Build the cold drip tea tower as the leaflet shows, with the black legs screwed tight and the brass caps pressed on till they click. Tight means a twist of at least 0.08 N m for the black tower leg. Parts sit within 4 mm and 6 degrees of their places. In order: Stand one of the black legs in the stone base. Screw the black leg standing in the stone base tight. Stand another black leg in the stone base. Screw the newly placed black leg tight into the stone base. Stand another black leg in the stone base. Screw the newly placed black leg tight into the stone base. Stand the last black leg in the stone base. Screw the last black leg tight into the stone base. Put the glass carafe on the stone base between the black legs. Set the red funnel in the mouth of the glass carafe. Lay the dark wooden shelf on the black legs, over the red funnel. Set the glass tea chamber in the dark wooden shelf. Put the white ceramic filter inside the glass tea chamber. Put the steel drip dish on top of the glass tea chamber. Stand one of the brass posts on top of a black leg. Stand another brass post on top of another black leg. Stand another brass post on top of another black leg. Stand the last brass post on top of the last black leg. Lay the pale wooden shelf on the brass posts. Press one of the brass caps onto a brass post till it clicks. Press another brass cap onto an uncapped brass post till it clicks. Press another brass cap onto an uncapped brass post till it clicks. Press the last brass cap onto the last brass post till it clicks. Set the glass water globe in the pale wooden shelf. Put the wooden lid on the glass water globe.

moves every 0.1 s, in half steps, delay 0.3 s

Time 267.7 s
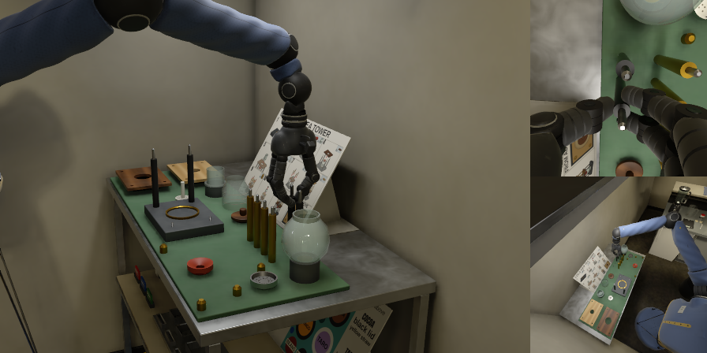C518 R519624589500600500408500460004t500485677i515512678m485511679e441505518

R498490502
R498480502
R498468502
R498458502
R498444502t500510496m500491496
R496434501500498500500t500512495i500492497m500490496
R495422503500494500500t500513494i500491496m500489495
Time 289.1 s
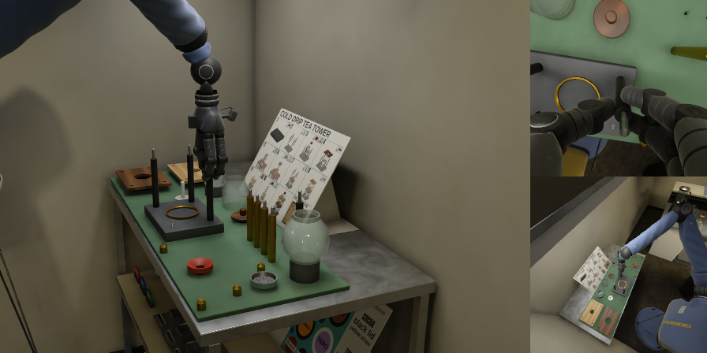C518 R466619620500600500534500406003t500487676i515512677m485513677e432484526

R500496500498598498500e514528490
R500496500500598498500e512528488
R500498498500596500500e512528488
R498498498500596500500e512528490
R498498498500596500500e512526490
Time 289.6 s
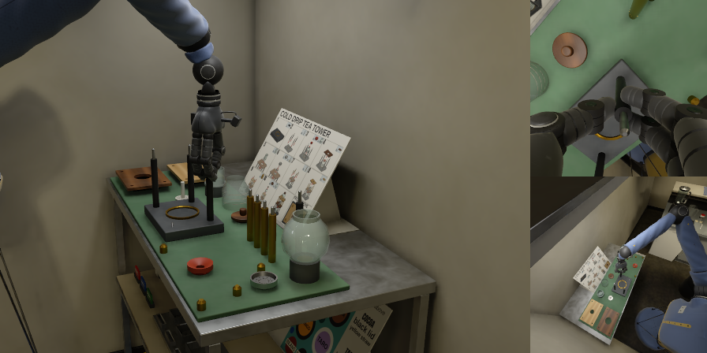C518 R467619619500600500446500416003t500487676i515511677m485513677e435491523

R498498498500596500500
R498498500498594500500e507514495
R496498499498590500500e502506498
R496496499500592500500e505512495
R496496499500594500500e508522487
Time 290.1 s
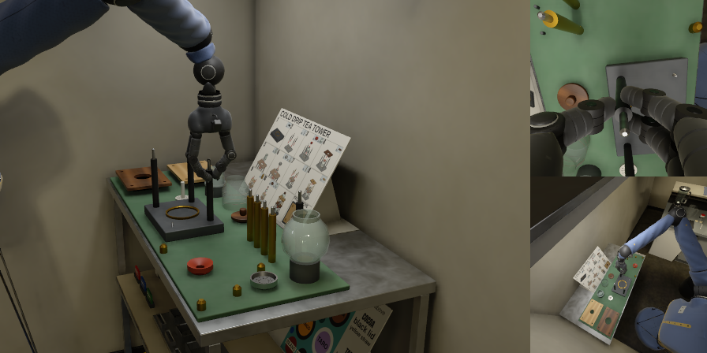C518 R467619619500600500400500491003t500487676i515511677m485513677e437496520

R496498499500596498500e510526490
R494496499500598498500e510524490
R494496501500596500500e510524492
R496498501500596500500e509524494
R495496503500598500500e509524494
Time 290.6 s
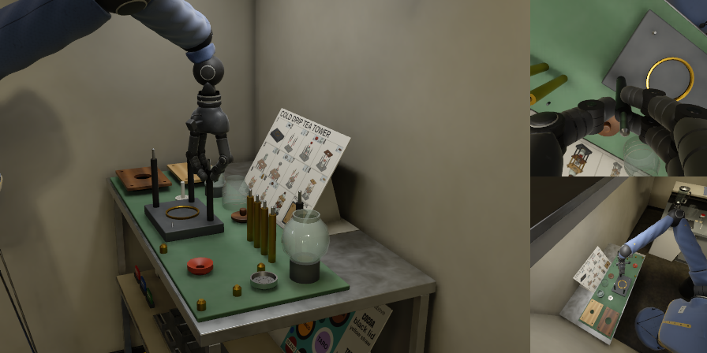C518 R467619618500600500430500571003t500487676i515511677m485513677e439500518

R495498503500598500500e509524494
R495498503500596500500e509524496
R495496503500596500500e507522495
R495498503500598500500e509522496
R497498506500596498500e509520498
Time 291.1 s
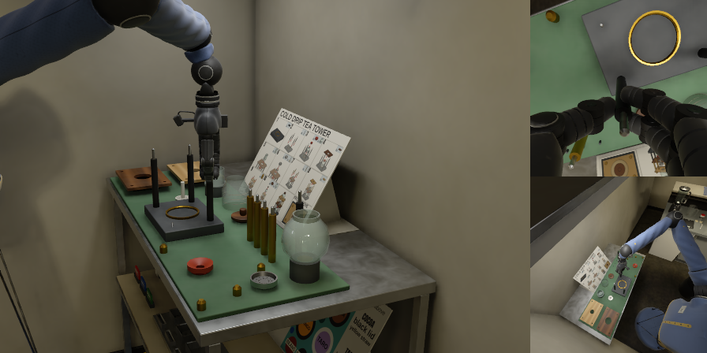C518 R466619618500600500514500599003t500487676i515511677m485513677e441506516

R497498506500580498500e499496504
R497498504500560500500e488468512
R497498504500534500500e488470510
R500496502500512500500
hold
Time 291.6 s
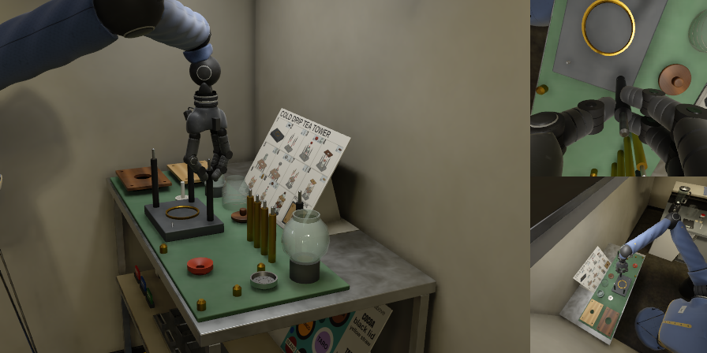C518 R465619619500600500582500557002t500487676i515511677m485513677e441505517

hold
R498498502500500500500
hold
hold
hold
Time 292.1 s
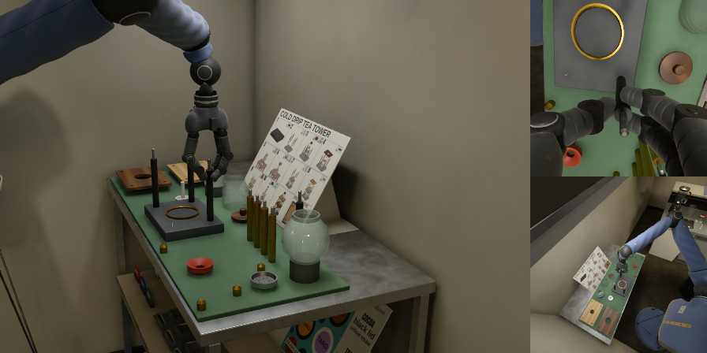C518 R465619619500600500588500547002t500487676i515511677m485513677e440503517

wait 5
Rt500508497i500496498m500495498
Rt500501500i500499500m500499500
Rt500499500i500501500m500501500
R498498502t500497500i500503500m500503500
Rt500497500i500504500m500504500
Rt500492499i500509500m500508500
Rt500492500i500511501m500510501
Rm500507501
Ri500504501m500503501
hold
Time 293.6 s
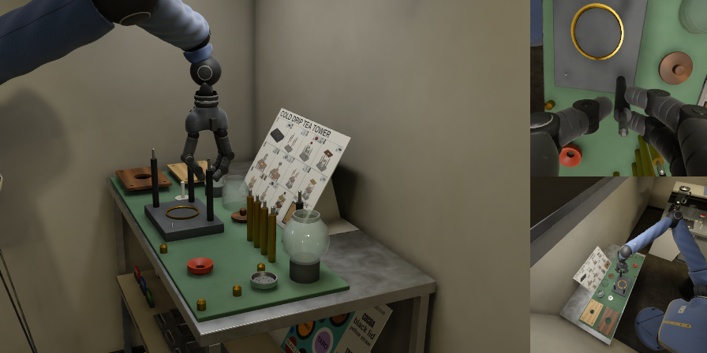C518 R465619619500600500588500548019t500478676i515519677m485521677e440503517

hold
R498496500
R500496500500490498500
R500496500500470498500
R498498500500448500500
R500498500500424500500e495488503
R500498500500408500500e493480505
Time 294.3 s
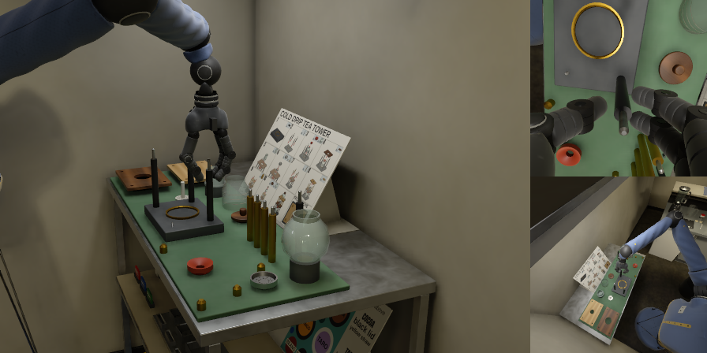C518 R466619618501600500585500553025t500476676i515524678m485524678e440503517

R500496500500404500500e493482505
R500498500498404500500e493486505
R502496500500404498500e493484507
R502496500500404500500e493482507
R500496502500404500500e494482509
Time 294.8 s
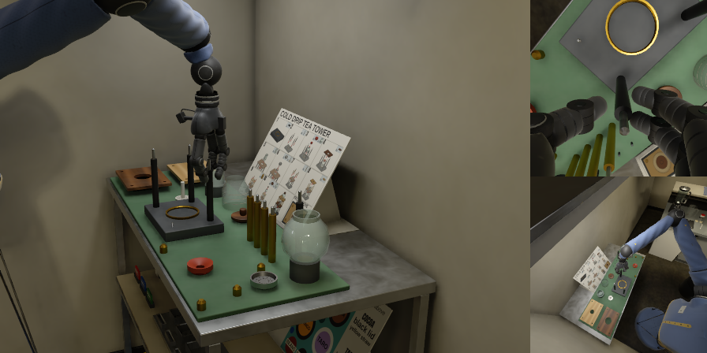C518 R466619618500600500524500597025t500476676i515523678m485524678e437498518

R500498502498404500500e494484511
R501496504500404498500e494482511
R499498504500404500500e492482511
R499496506500404500500e491482515
R499498504498404500500e491482515
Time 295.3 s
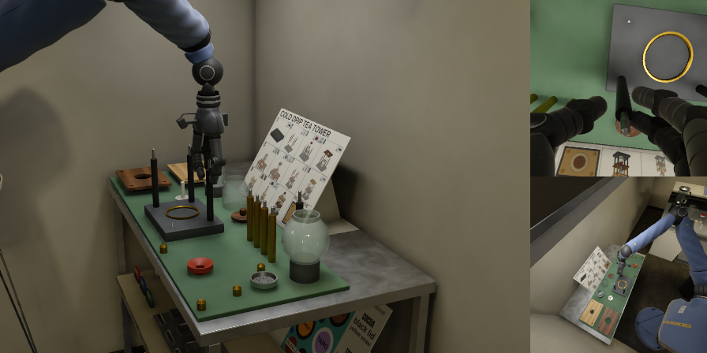C518 R467619618500600500438500579025t500476676i515523678m485524678e435492521

R499496506500402500500e493480515
R497496504500404500500e492480513
R497496506500404498500e491480515
R497498506500404498500e491482515
R495496503500404500500e489480516
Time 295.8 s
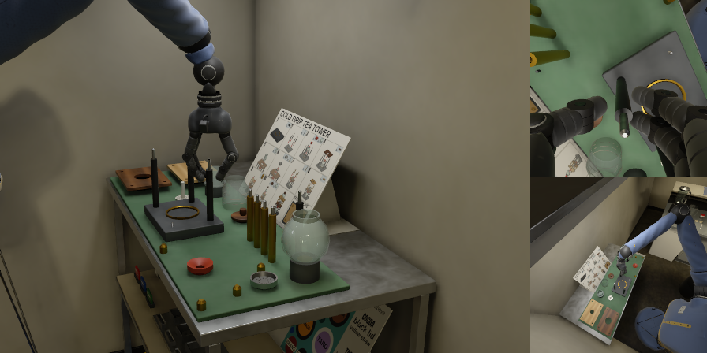C518 R467619619500600500400500499025t500476676i515523678m485524678e432485525

R493498503500404500500e489480516
R493498503500404500500e488480518
R495496503500402500500e488480518
R495498503500402500500e488480518
R495498503500404500500e488480518
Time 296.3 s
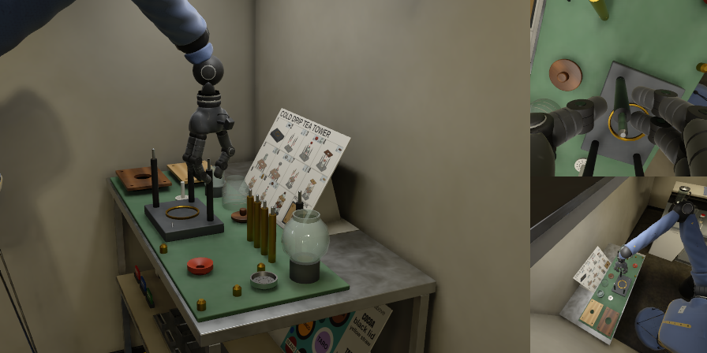C518 R467619619500600500439500421025t500476676i515523678m485524678e428478530

R494496501500404500500e487480518
R494496499500404500500e487480518
R494496499500404500500e487478518
R496496499500404500500e486478520
R496498499500404500500e486480522
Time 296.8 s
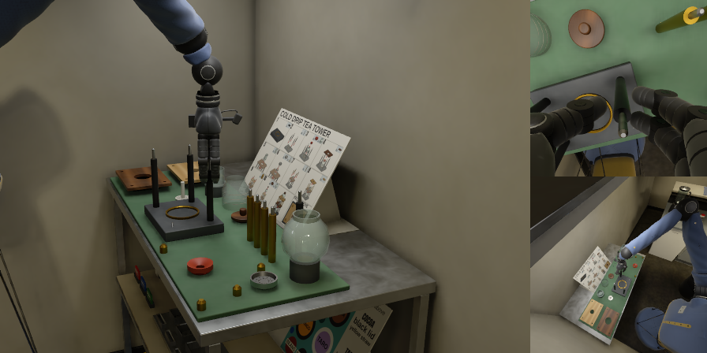C518 R466619619500600500526500404025t500476676i515523678m485524678e424471536

R496496499500412500500e492492509
R496496499500432500500e511516484
R496498499500456500500e521528473
R498500500500480500500e515520484
Re507508497
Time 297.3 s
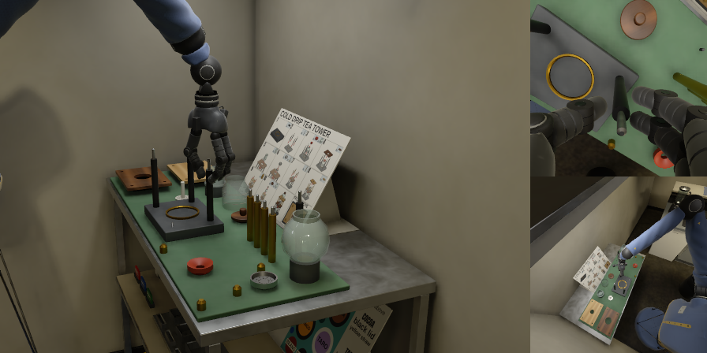C518 R466619619500600499590500457025t500476676i515523678m485524678e421468538

hold
hold
R496498501t500504500i500495500m500495500e509512494
R493498503e514518488
Rt500504500i500494500m500494500e512516492
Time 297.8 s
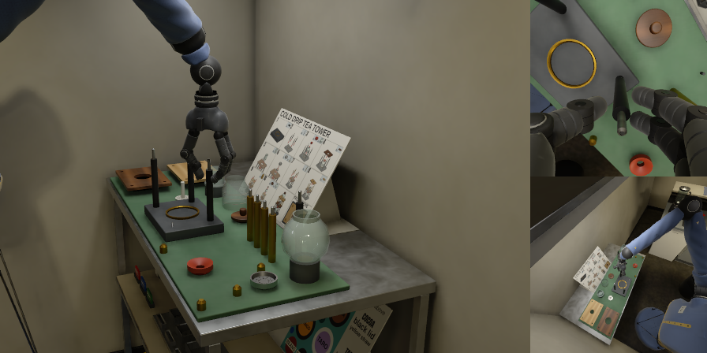C518 R466619619500600500595500470025t500476676i515523678m485524678e423470536

Rt500504500i500494500m500494500
Rt500504500i500494500m500494500
Rt500504501i500494500m500494500
Rt500504500i500499499m500499499
Rt500505500i500500499m500500499
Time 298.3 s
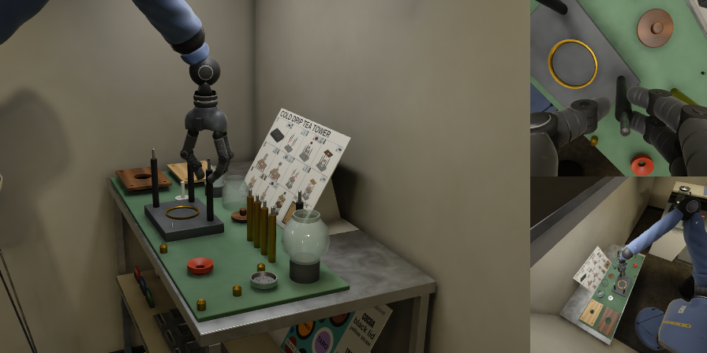C518 R465619619500600500595500470013t500481676i515517678m485517678e424472535

Rt500506500
R498498502500504500500t500503499i500496499m500496499
R498498502500520500500t500507496i500491497m500490497e522532478
R499498504500542498500t500512493i500486495m500486495e541564455
R500498502500566498500t500514493m500487495e541570455
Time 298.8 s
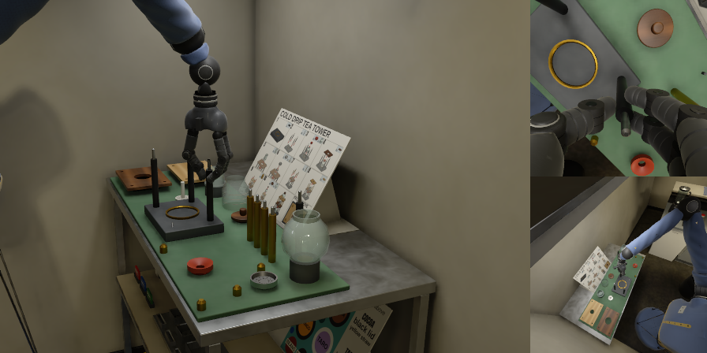C518 R465619619500600500595500469007t500487677i515516678m485517678e424472534

R500496502500584500500
R499496504500592500500
R499496504500596500500
R500496502500598500500e516528491
R500496502500598500500e514524492
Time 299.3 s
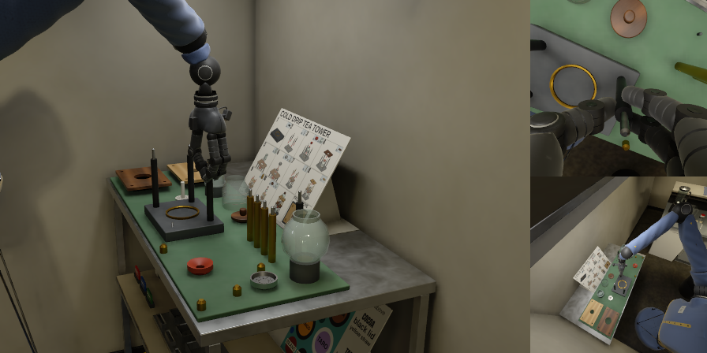C518 R466619620500600500558500418003t500487676i515513678m485513677e432485526

R500496502500596500500e514526492
R500496500500598500500e514528490
R498496500500598500500e514528490
R498496500500596500500e512526490
R498496500500596500500e512526490
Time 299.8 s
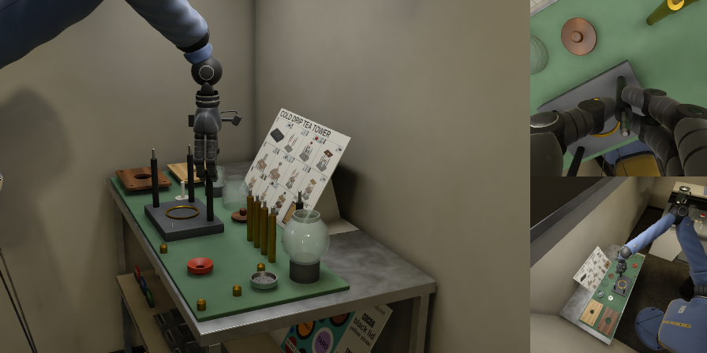C518 R466619620500600500470500404003t500487676i515512678m485512677e435492523

R496496499500598500500e512526490
R496496499500594500500e507516495
R496496499500590500500e503508496
R496496499500592500500e505514495
R494496499500596500500e508522491
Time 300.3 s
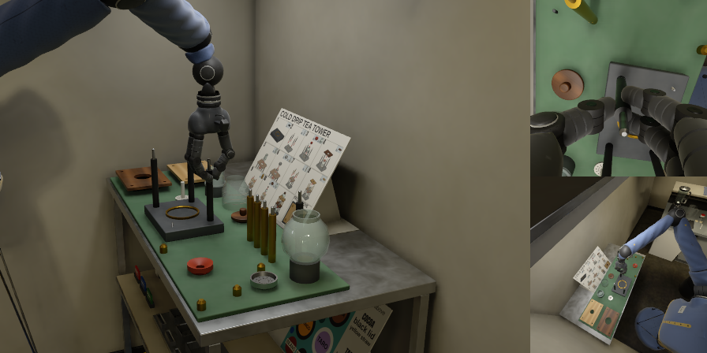C518 R467619619500600500407500464003t500487676i515512678m485512677e438497520

R494496499500596500500e510524490
R494496499500596500500e510524490
R494496501500596500500e510524492
R492496501500598500500e508524491
R492496501500598500500e508524491
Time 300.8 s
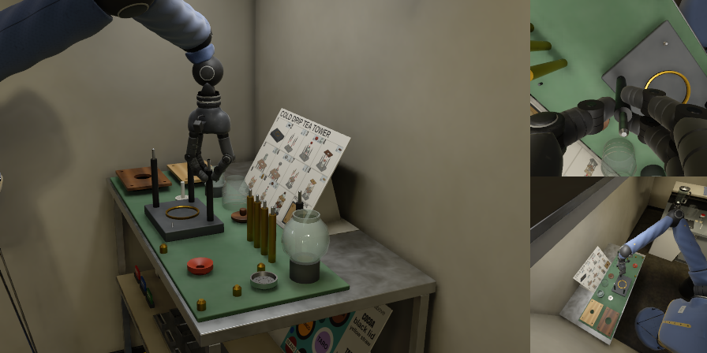C518 R467619618501600500413500550003t500487676i515512677m485512677e439501518

R492496501500596500500e508522491
R491496502500596500500e507522493
R491496502500596500500e507522493
R493496503500598500500e507522493
R493498505500598500500e509520496
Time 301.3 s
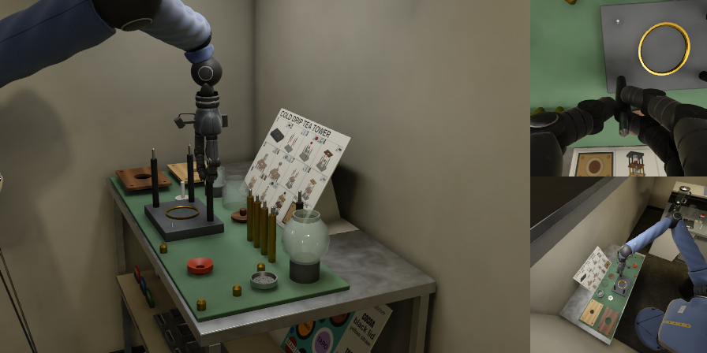C518 R466619618501600500487500599003t500487676i515512677m485512677e441506516

R493498505500596500500e509520496
R495498505500596500500e507520495
R495496505500582500500e500498500
R495496505500562500500e488470508
R495498505500536498500e488468508
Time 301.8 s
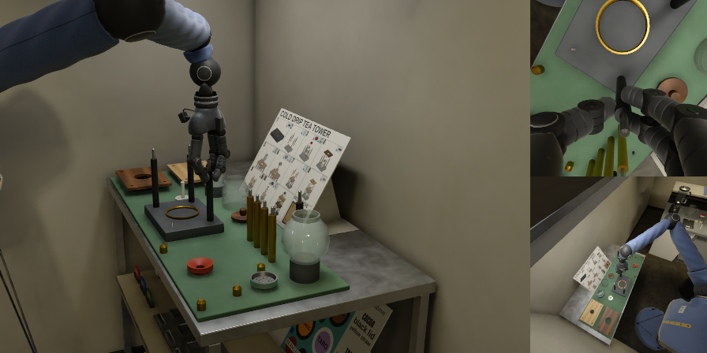C518 R465619618500600500571500571003t500487676i515512677m485512677e442511515

R495496503500514498500e494486501
hold
hold
Rt500510496i500494498m500494498
Rt500502499i500498499m500498499
